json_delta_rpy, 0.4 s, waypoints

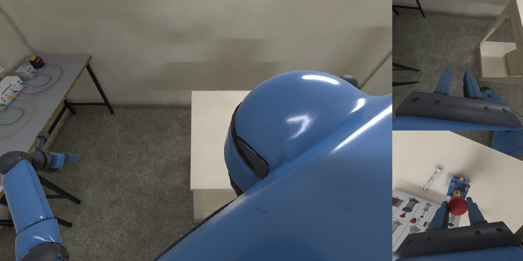R 37 -800 242, 0 0 -100, 33 94 0, 42. L 722 9 207, 31 -48 -82, -84 -54 0, 30. Base. Head -48 52. Camera 80 -57 876, 41 -46 -79, -74 -67 0

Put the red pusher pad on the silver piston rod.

{"right": {"position": {"x": -1.3, "y": 1.5, "z": 0.0}, "grip": 0.35}, "left": {"position": {"x": -0.3, "y": 1.3, "z": -0.2}}, "base": {"forward": 0.2, "left": 0.3, "turn_left": 0.0}, "head": {"pan": 0.1, "tilt": 0.0}}
